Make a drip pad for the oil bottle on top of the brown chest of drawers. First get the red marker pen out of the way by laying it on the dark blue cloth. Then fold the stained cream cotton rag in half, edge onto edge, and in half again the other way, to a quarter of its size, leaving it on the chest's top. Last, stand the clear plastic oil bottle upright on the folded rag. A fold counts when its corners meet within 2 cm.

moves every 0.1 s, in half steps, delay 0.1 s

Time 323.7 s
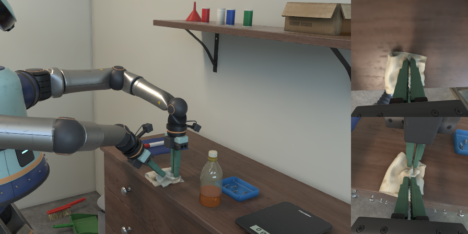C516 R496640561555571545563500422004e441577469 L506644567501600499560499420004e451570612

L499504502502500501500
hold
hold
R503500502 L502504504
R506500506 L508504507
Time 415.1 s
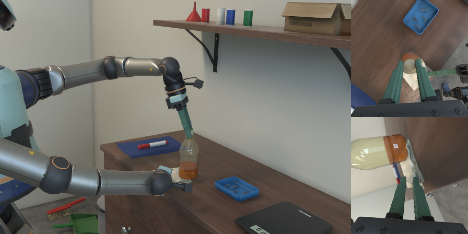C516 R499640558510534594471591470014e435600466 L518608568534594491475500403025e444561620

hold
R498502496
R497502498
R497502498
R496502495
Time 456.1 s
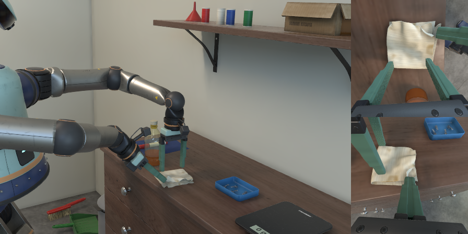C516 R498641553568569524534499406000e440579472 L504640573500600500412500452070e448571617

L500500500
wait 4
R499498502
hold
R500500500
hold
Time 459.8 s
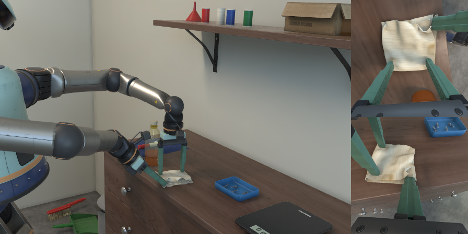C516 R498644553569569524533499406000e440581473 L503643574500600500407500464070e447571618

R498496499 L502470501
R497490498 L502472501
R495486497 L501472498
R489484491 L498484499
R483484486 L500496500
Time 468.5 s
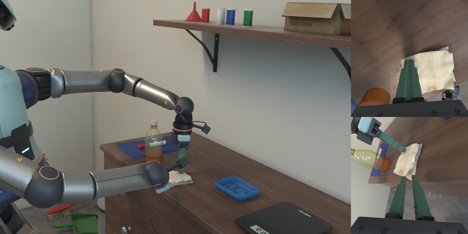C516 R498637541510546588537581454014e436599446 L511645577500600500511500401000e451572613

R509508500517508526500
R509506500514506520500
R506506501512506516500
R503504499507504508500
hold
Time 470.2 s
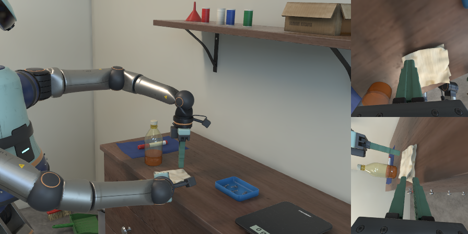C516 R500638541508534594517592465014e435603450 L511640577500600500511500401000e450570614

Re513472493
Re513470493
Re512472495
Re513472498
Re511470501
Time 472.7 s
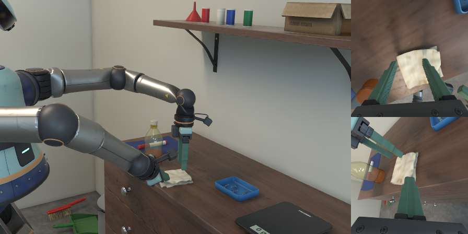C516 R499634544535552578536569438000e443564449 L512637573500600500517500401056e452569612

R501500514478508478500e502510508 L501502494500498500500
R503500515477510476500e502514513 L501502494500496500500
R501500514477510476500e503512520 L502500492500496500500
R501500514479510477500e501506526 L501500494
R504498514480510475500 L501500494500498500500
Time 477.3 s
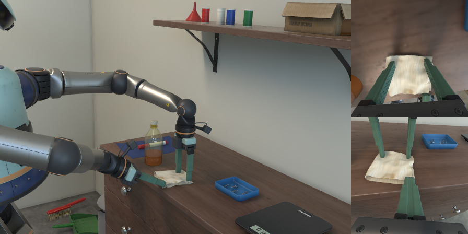C516 R498644552582546533537500407000e439588467 L514645569501600500545500411063e454572608

hold
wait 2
R504504498
R503498499
R498494496
R492490491
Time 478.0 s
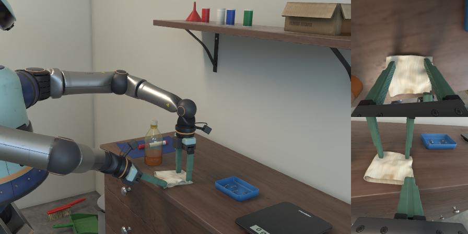C516 R498644551582547533537500407000e440588466 L514645569501600500545500411063e454572608

R493488484
R498484478
R510486471
R517490470
R514494483
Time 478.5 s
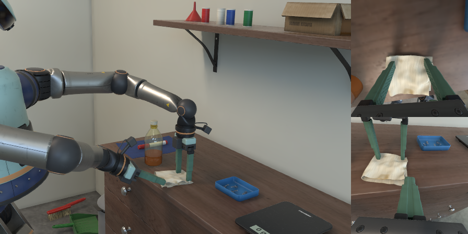C516 R498640545582547533537500407000e441585459 L514645569501600500545500411063e454572608

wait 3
R500502500
L499508502
L499500502
L499492502
L500482500
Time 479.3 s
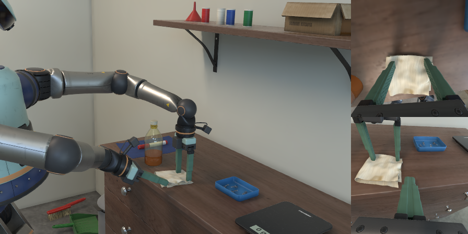C516 R500639544582547533537500407000e441584459 L514644569500600500545500411063e454572608

L501470498
L501468498
L500472500
hold
L500496500
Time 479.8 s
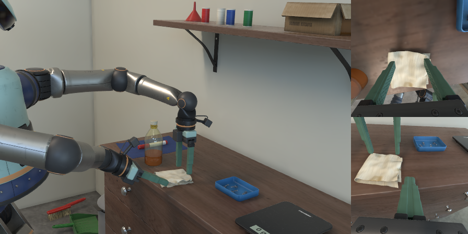C516 R500639544582547533537500407000e441584459 L514638569500600500545500411063e454569608

hold
hold
R506486515497500505500 L513492485500506500460
R512474532497500510500 L528486467500514500460
R516482546496500511500 L536494456500516500460
R517498551495500513500 L535508453500514500460
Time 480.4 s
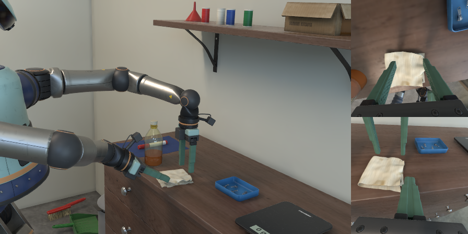C516 R501636549580551532537500407000e441581465 L518636564500600500540500408049e458569601

R512512544496500511500 L524522465500510500460
R507518529 L513528477500506500464
R500514512499500502500 L503518490
L502506497
hold
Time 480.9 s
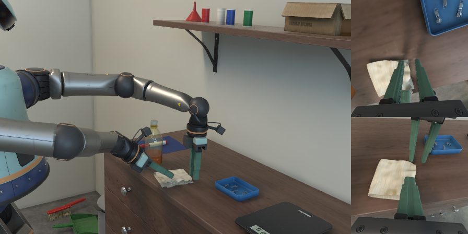C516 R503638557576557530537500407000e440582473 L522640557499600500533501406020e461572593

hold
hold
hold
L501504503
R500502500 L502510504
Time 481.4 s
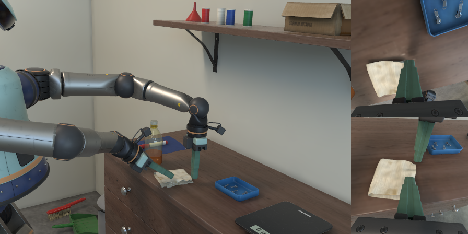C516 R503639557576557530537500407000e440582473 L522640557500600500534501406000e461572593

R502508501 L501516503
R500514500 L500518500
R500514500 L497516498
R500514500 L495510497
R500512500 L497508498
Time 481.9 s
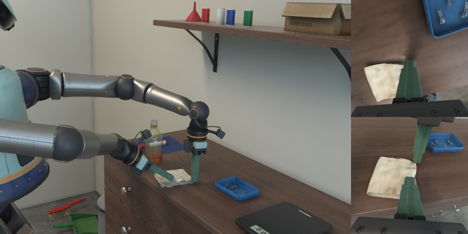C516 R504641557576557530537500407000e439584474 L522644557499600500533500406000e461574593

R500510500e497514501 L498508499
R499508502e497518498 L500508500
R500506500e497518498 L500510500
R501504498
R500506500
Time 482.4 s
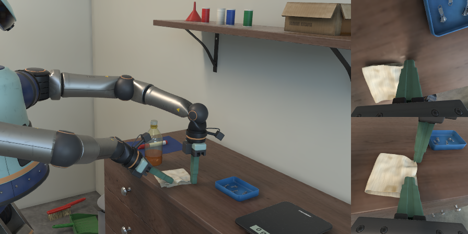C516 R503643557576557530537500407000e438587473 L522645557500600500534500406000e461574593

hold
hold
R498504496
R494504494
R494504494
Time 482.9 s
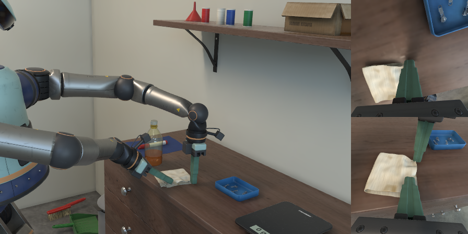C516 R503643556576557530537500407000e439587472 L522645557500600500534501406000e461574593

R492504493
R491504492
R492504493
hold
R497504498
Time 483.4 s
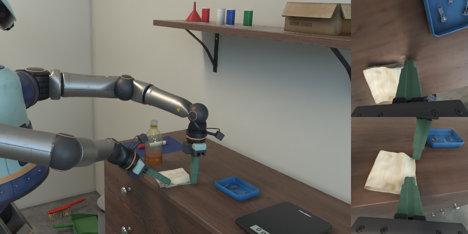C516 R501643555577557531537500407000e439587471 L522645557500600500534501406000e461574593

hold
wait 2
L500502500
L500494500
L504490500
L511486497
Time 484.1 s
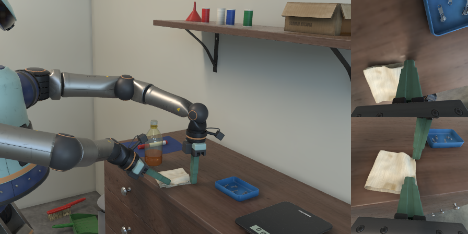C516 R501643555577557531537500407000e439587470 L522644557499600501534501406000e461574593

L520486493
L525490489
L518496492
hold
hold
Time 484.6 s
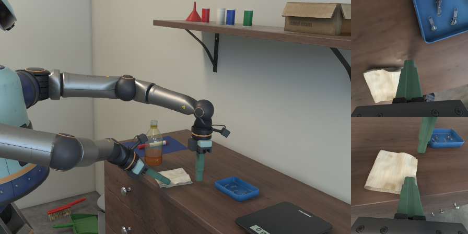C516 R501643555576557530537500407000e439587470 L526642556499600500534501406000e463573587

hold
hold
R500496500
R500486500
R500476500
R499472497
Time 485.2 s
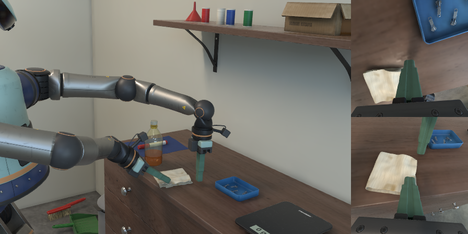C516 R501640555576557530537500407000e440586470 L526642556499600500534501406000e463573587

R500474484
R501482466
R498492451 L500500500
R494498446
R496500463
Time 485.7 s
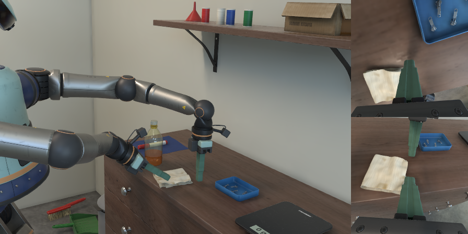C516 R500636546576557530537500407000e441583462 L526642556499600500534501406000e463573587

hold
hold
hold
R498500499
Re504478509
Re507458513
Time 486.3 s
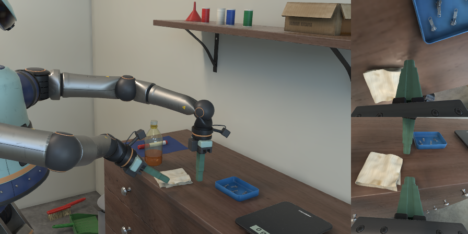C516 R500636543576557530537500407000e442582458 L526642556499600500534501406000e463573587

R502500501e505450519
R500500500499500502514e503450520 L500500500500500500513
R500498496504500505500e502462505 L497494501500508500500
R498498492512496511500 L493488501500518500500
R495498488518494517500 L488482500500526500500
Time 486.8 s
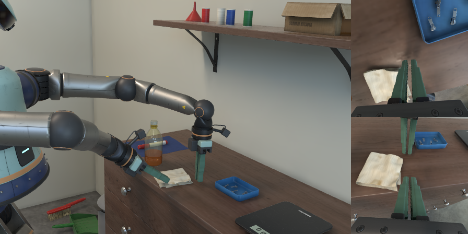C516 R500636543575558531537501407009e443570461 L526641556499600500531501405011e462573587

R492496486521492519500 L485478498498530499500
R492496486522492522500 L484476500498534499500
R492494486522492522500 L484476500500534500500
R493496487523492520500 L482480499500534500500
R493498492521492519500 L481486496500534500500
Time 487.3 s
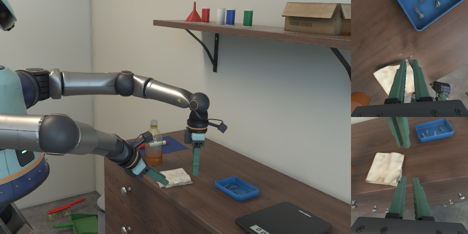C516 R498635540562563547541526413014e443569448 L522636556500600500503500400013e461570593

R496500495520492521500 L480492495500534500500
R498502496520492518500 L477496496500534500500
R498504495518492517500 L477498496499534502500
R498504496520492518500 L475498495499534502500
R498500499520494518500 L475500495500534500500
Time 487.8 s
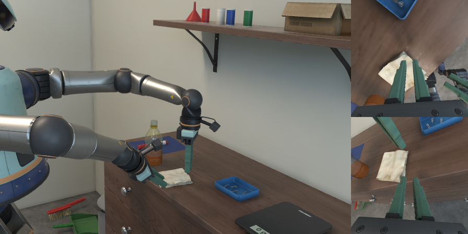C516 R497635538546562564540549423014e442567441 L516633555500600501471501404013e459569598

R499502497518494517500 L477500496498534499500
R503500495518494517500e499444550 L477498496497534501500e494492515
R501498494520494518500 L477498496499534502500
R496502495520494518500 L478498494500534500500
R498502499520494518500e504520505 L476500493500534500500
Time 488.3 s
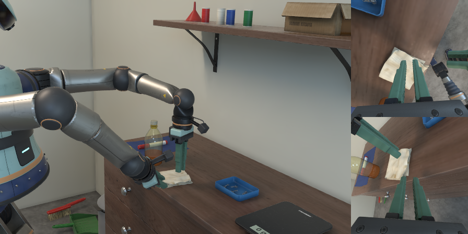C516 R497635537531554578534571438014e442556451 L509633553500600500439500421013e457568603

R497506501518492517500 L478504494500534500500
R498508496517494514500e505534496 L478510494500534500500
R498508499515494513500e502540488 L479514493500534500500
R500508500515494513500e503546490 L479514493500534500500
R500510500515494513500e502544497 L479514493500532500500
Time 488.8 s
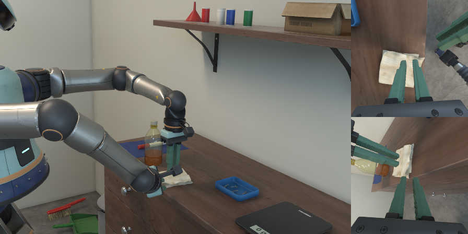C516 R496637536518544588526584452014e443565450 L503635551500600500416501445013e455568606

R499510502515494513500e499548497 L479514493500532500500e500504504
R499506502514496512500e500542500 L482512495499530502500
R501504498510498510500 L487508495499522502500
R500504500508498507500 L490506497500514500500
hold
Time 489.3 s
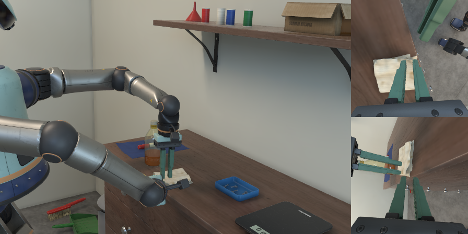C516 R496639536509535593517592464014e442575450 L498638550500600500405500469013e455569607

hold
hold
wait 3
R503500499
hold
hold
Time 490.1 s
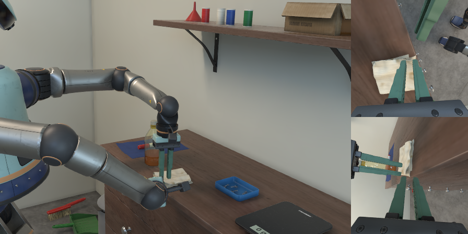C516 R497639536509534594517592465014e442575450 L498638550500600500405500470013e455569607

L500502500
L498510499499500497500
L498518499501500494500
L498520499502500492500
L498520499
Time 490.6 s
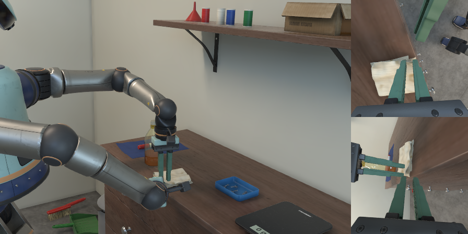C516 R497639536509534594517592465014e442575450 L498641550503600501405503470013e455570607

L496520500501500498500
L494516499
L495508497
L498502499
hold
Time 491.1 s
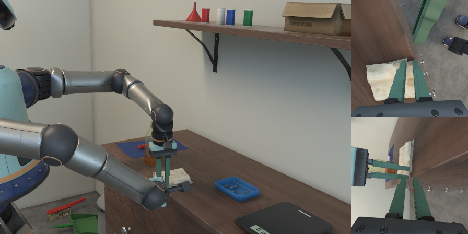C516 R497639536509534594517592465014e442575450 L497645549505600501405505470013e454571607

hold
L500502500
L498506499
L498506499
L498506499
L498508499500500500500
hold
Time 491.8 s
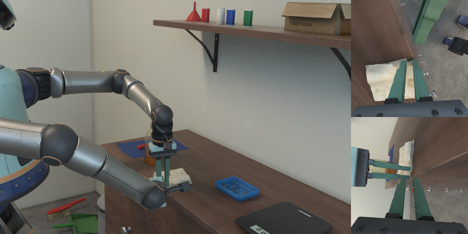C516 R497639536509534594517592465014e442575450 L497645549505600501405505470013e454572607

hold
L500508500499500502493
L503508502499500502493
L503508502499500502494
L502508501
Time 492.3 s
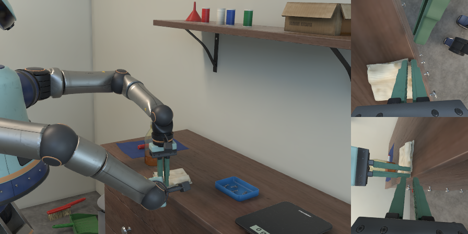C516 R496639536509534594517592465014e442575450 L497645549506600501405506470003e455572607

hold
hold
hold
L499500502
L499492502
L500480500
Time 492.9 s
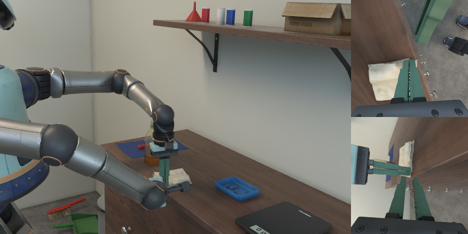C516 R496639536509534594517592465014e442575450 L498645549505600501405505470001e455572607

L501472498
L500480500
L500494500500500500495
hold
hold
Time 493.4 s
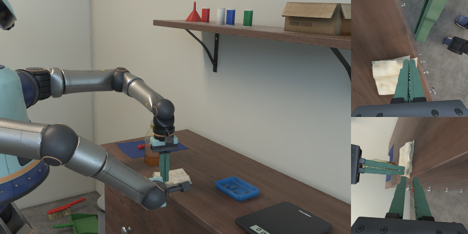C516 R497639536509534594517592465014e442575450 L498640550505600501405505470000e454570608

hold
hold
L509484526499500506540
L519474552497500510540
L528492569496500507540
L529518571499500502540
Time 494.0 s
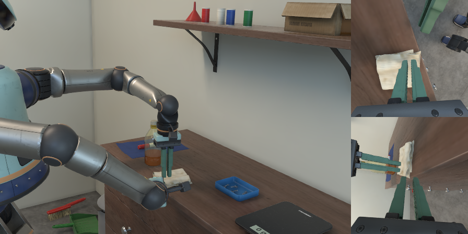C516 R497639536509534594517592465014e442575450 L500638555501600500405501470011e453569610

L520534550502500501540
L508538523502500501533
L502526504
hold
L500500500
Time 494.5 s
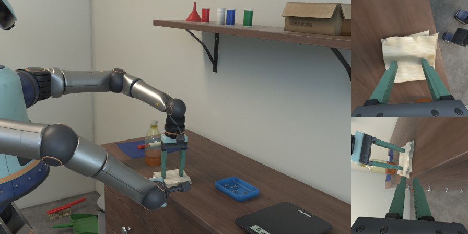C516 R497639536509534594517592465014e442575450 L504644566499600500405499470056e451572612

hold
hold
L500502500
L500504500
L500506500
L500506500
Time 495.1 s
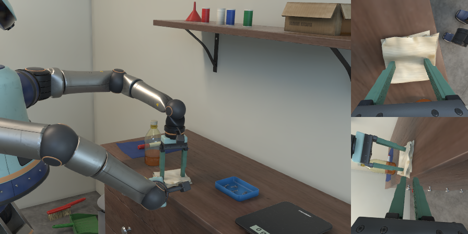C516 R497639536509534594517592465014e442575450 L504645566500600500405500470062e451572612

hold
hold
R495500502502514501500e496500463 L506506506500506500500
R487498502504528505500 L513506510500512500500
R483496502504532505500 L516506512500520500500
R485496503505532503500 L516506512500528500500
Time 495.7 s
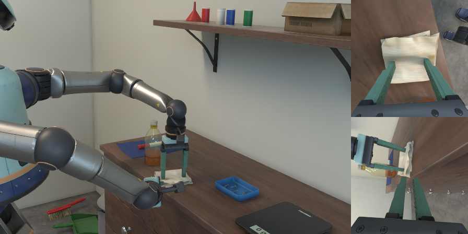C516 R495638536521533592510593465014e441576440 L506645567500600500403500476062e451573612

R481496505505532503500 L511506509500534500500
R480498507504530505500 L507506504500538500500
R482498508504528505500 L503506502500536500500
R486498508503528502500e417652492 L502506501500534500500
R491500508503530502500e416636526 L501506498500534500500
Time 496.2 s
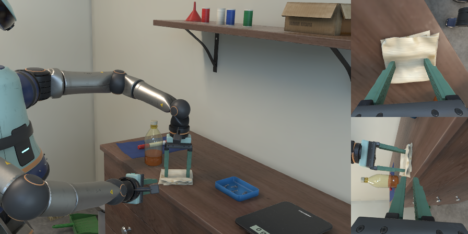C516 R490638538545530584497594467014e426607428 L508645568500600500400500507062e452573611

R491502516505534503500 L501506498500536500500
R490502517505534503500 L501506498500538500500
R490502517505532503500 L501506498500538500500
R493500512505522503500 L501506498500538500500
R499500506502510501500 L500506500498538499500e499494502
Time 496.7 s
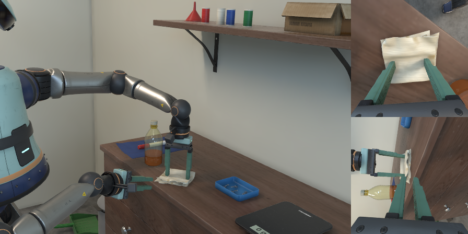C516 R487638541565530570486595473014e408630440 L509645567500600500407500536062e452573611

R501500503 L500506500498538499500
L500506500500538500500
L498506499500536500500
L495506497500534500500
L490506494500532500500
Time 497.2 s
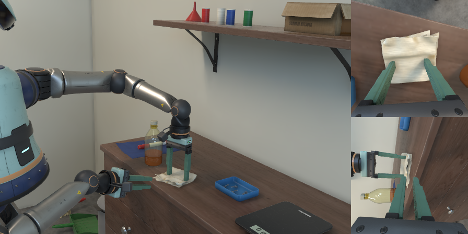C516 R487638541568529567484595474014e405632444 L508645567500600500427500568062e452572610

L487506490500530500500
L484506488500520500500
L482506487500510500500
L484506488
L485506489
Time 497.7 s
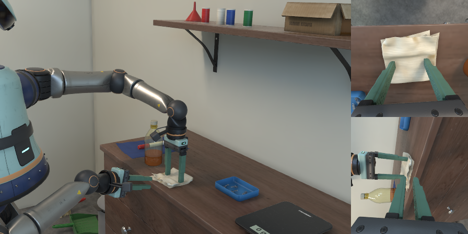C516 R487638542568529567484595474014e405632444 L505645564500600501440500580062e452572611

L490506494
hold
hold
hold
Re513490489
Re525482480
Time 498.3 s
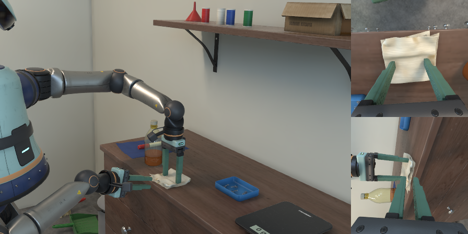C516 R487638542568529567484595474014e406631443 L503645563501600501440500580062e452572611

Re531476478
R501502503501502503506e528478486
R505504516499506506500e523488513
R510506531496510511500e518498542
R516506541496510511500
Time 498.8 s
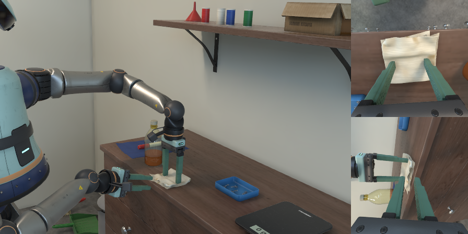C516 R487639543569531566482595474020e412627441 L503645563500600501440500580062e452572611

R521506540497510510500
R520508530497506505500
R516506521e518486521
R509502512 L497506498
hold
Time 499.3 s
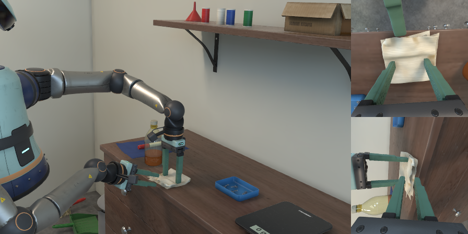C516 R492640552570537560474593473020e416626453 L503645563500600501440500580062e452572611

R500500500
hold
R503500499
R509500505
R514500508e516486504
R514500508
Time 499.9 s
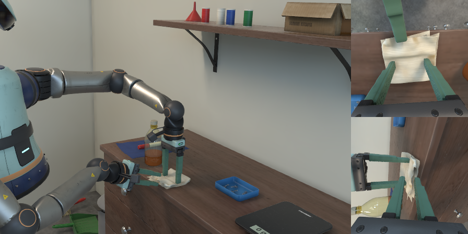C516 R493640553570537560474593473020e417625454 L503645563500600501440500580062e452572611

R512502507
R510502506
R510500506e513488505
R509500508
R506500506
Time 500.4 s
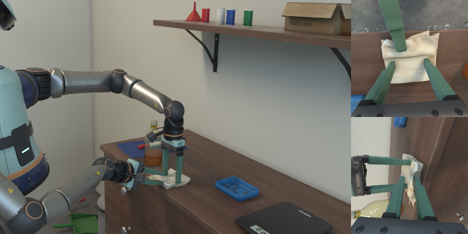C516 R497640555570537560474593473020e421621456 L503645563500600501440500580062e452572611

R502500504
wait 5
R500502500
hold
hold
hold
R500498500
R500494500
